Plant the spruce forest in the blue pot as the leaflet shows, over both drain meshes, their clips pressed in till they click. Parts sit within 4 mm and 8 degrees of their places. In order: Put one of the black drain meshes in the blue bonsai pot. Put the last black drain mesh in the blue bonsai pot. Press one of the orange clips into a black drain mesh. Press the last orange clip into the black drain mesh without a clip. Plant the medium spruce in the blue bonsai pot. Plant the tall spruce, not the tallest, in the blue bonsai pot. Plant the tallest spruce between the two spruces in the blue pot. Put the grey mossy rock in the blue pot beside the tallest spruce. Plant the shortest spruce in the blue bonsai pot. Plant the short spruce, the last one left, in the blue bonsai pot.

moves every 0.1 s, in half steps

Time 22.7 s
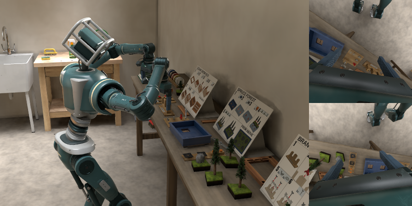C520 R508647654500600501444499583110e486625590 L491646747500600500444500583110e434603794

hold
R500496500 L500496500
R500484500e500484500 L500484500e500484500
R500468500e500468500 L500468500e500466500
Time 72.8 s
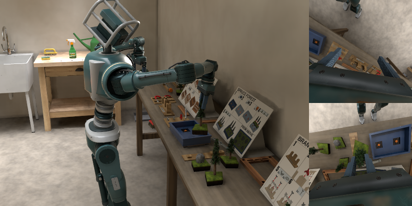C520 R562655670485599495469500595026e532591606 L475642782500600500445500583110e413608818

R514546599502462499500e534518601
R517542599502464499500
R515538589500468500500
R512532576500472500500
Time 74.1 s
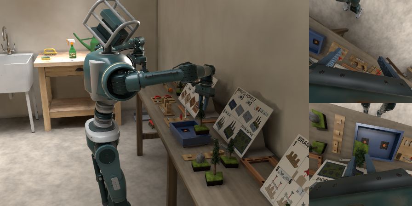C520 R567667697488599491438500579026e538599636 L475642782500600500445500583110e413608818

R499508505
R499516503
R500524500
R500526500
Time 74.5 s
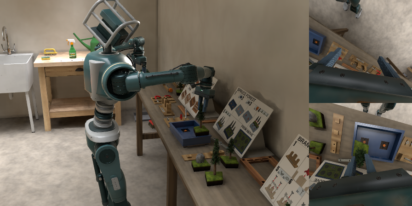C520 R566670698488599491438500579026e539601637 L475642782500600500445500583110e413608818

R499528498
R500526500
R500520500
R500514500
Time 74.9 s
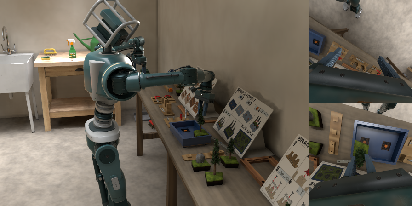C520 R566675697488599491438500579026e539604638 L475642782500600500445500583110e413608818

R500508500
hold
hold
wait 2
R498500501500500500515
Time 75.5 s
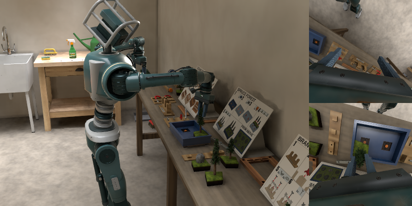C520 R566677697488599491438500579026e539605638 L475642782500600500445500583110e413608818

hold
R500500500
hold
R500498500
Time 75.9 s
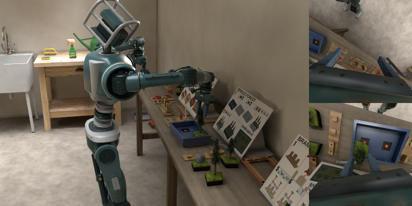C520 R566677698488599491438500579041e539605638 L475642782500600500445500583110e413608818

R500480500
R499458498500500500506
R499434491500502500500
R501420481500506500500e496456477
